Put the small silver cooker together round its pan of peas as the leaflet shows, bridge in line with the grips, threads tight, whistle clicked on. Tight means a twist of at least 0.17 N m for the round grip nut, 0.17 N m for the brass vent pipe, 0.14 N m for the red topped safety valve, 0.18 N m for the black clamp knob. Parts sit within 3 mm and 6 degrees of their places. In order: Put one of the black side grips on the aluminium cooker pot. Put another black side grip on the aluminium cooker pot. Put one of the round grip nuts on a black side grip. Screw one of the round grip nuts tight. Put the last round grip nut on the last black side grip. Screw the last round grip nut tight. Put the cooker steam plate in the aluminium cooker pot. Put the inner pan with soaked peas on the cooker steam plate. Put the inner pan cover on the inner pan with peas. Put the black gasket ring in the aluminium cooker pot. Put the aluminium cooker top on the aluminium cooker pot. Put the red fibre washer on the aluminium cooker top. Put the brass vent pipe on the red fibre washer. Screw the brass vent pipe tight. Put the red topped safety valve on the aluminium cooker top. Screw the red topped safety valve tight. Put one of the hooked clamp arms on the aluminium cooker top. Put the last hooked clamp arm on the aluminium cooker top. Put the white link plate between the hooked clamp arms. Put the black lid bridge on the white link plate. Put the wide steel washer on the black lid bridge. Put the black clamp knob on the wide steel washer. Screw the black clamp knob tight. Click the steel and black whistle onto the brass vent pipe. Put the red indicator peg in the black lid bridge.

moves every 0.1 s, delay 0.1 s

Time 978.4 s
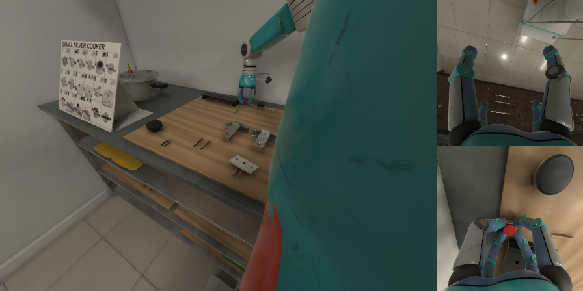C538 R531567425501600500410501456020t500483623i516500623m500516623r483500623e550485362 L412535193500600499586501550126t500573623i573500623m500427623r427500623e404466123 E440538

hold
hold
hold
hold
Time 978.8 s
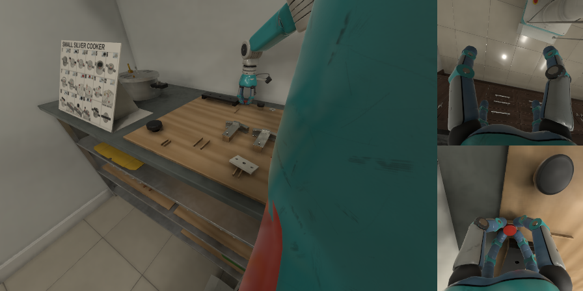C538 R531567425501600500410501456020t500483623i516500623m500516623r483500623e550485362 L412535193500600499586501550126t500573623i573500623m500427623r427500623e404466123 E440538

hold
hold
hold
R501496500
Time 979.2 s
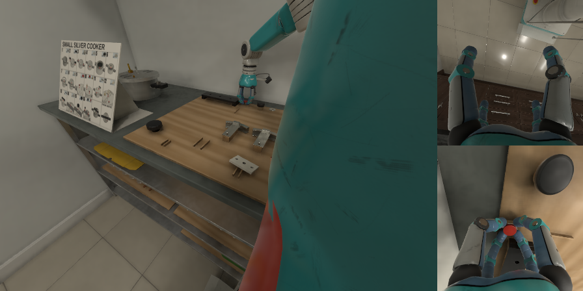C538 R531567425501600500410501456020t500483623i516500623m500516623r483500623e550485362 L412535193500600499586501550126t500573623i573500623m500427623r427500623e404466123 E440538

R501494500
R501492499
R501492499
R501492500
